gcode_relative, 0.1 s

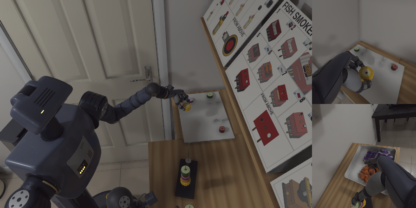R 540 -148 1177, 57 51 -64, 44 -85 -28, 96, tips 15 -12 123, 21 106 124, 4 106 125, -13 107 122, -28 104 102. L 417 527 1003, 59 -19 -78, -31 -95 0, 22, tips 15 -21 124, 14 -73 125, 7 -44 64, -10 -41 57, -21 -40 52. Base. Camera 594 -372 1967, -25 65 -72, 96 28 -8

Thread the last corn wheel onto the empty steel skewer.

T2 G91 G1 X6.6 Y-17.9 Z12.8 A0.1 B0.0 C-4.1 S7.4
T2 M100 (middle) 0.0 -1.0 -1.5
